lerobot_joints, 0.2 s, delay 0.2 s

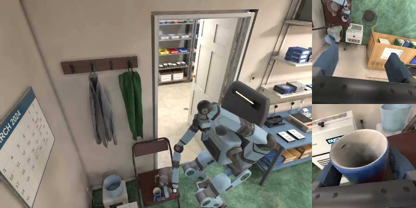R joints 49 -11 -121 40 -18 -72 -48, 649 50 506, 98 -12 -17, -13 -99 0, 94. L joints 169 23 -140 68 -27 115 -153, 463 285 1483, 0 0 -100, 0 100 0, 94. Torso joints 172. Camera 896 908 2139, -22 -81 -54, -96 26 0
{"right_j1.pos": 49.0, "right_j2.pos": -10.8, "right_j3.pos": -121.3, "right_j4.pos": 39.5, "right_j5.pos": -18.0, "right_j6.pos": -72.5, "right_j7.pos": -47.8, "right_grip.pos": 100, "left_j1.pos": 168.7, "left_j2.pos": 22.7, "left_j3.pos": -140.0, "left_j4.pos": 67.8, "left_j5.pos": -27.3, "left_j6.pos": 115.3, "left_j7.pos": -153.5, "left_grip.pos": 100, "t1.pos": 171.6}

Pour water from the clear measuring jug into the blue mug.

{"right_j1.pos": 52.4, "right_j2.pos": -6.7, "right_j3.pos": -119.9, "right_j4.pos": 52.2, "right_j5.pos": -17.1, "right_j6.pos": -78.4, "right_j7.pos": -51.3, "right_grip.pos": 100, "left_j1.pos": 168.7, "left_j2.pos": 22.7, "left_j3.pos": -140.0, "left_j4.pos": 67.9, "left_j5.pos": -27.3, "left_j6.pos": 115.3, "left_j7.pos": -153.4, "left_grip.pos": 100, "t1.pos": 171.7}
